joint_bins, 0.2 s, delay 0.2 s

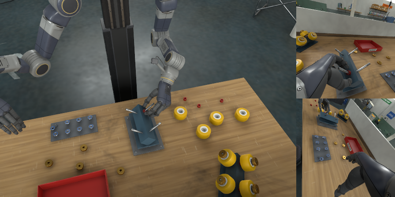R joints 69 44 -19 76 56 -113 -74, 389 -491 153, 0 1 -100, 71 70 0, 96, tips 15 -12 123, 21 106 124, 4 106 125, -13 107 122, -28 104 102. L joints 9 -9 -15 111 33 -57 15, 423 26 90, 4 -70 -71, -100 -3 -2, 31, tips 15 -22 125, 24 -68 125, 6 -68 125, -10 -40 66, -21 -40 59. Torso joints 664. Base. Camera 1010 -122 870, -63 16 -76, 25 97 0

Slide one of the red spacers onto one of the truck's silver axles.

128 128 128 128 128 128 128 255 128 128 128 128 128 128 128 128 128 128 128 128 128 128 128 133 132 136 137 135 111 126 72 128 126 127 128 128 128 128 128 128 128 128 128 128 128 128 128 128 128 128
